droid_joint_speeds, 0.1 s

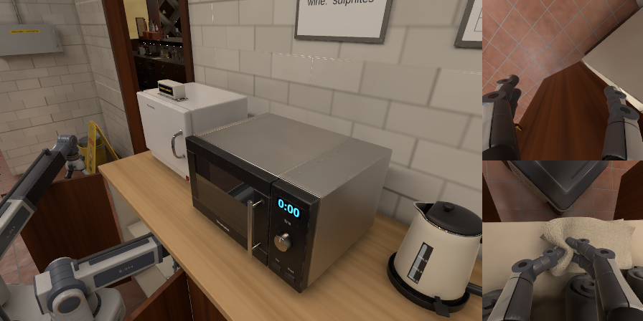R joints 49 85 54 11 -107 -94, 337 -428 533, -10 40 -91, 70 68 22, 0, tips 0 -4 143, 12 12 148, -12 13 145. L joints 0 108 246 0 -108 90, 683 170 758, 0 0 -100, 0 -100 0, 126, tips 0 75 145, 12 -74 147, -12 -74 147. Torso joints 284. Camera -491 -765 1520, 89 6 -46, 6 -100 -1

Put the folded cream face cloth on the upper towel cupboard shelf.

[0.36, -0.06, -0.038, 0.52, 0.08, -0.33, 1.00, 0.000, 0.000, 0.000, 0.000, 0.000, 0.000, 0.000, 0.000, 0.000, 0.00, 0.00, 0.000, 0.00, 0.00, 0.00, 0.00, 0.000, 0.000, 0.000, 0.000, 0.000, 0.000, 0.000, 0.000, 0.000, 0.000]
